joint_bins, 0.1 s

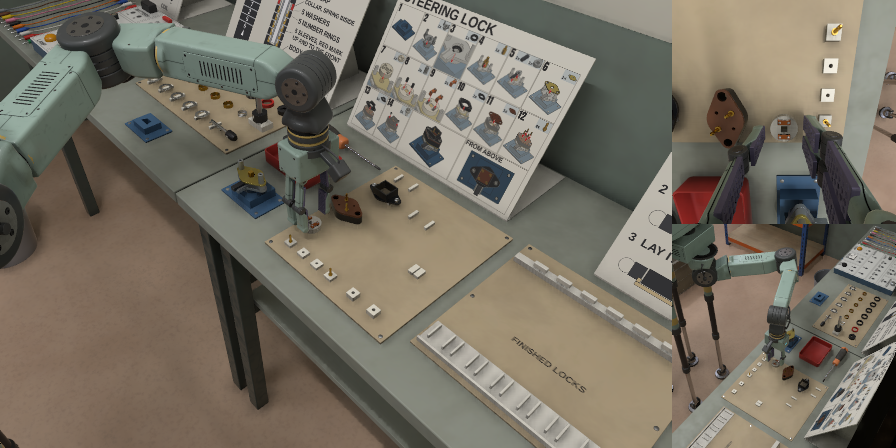R joints -35 98 86 108 81 91 23, 672 -163 38, 0 0 -100, -99 12 0, 45. Torso joints 600. Base. Camera 154 -678 682, 55 49 -68, 66 -75 0

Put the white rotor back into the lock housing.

128 127 129 128 129 127 128 96 128 128 128 128
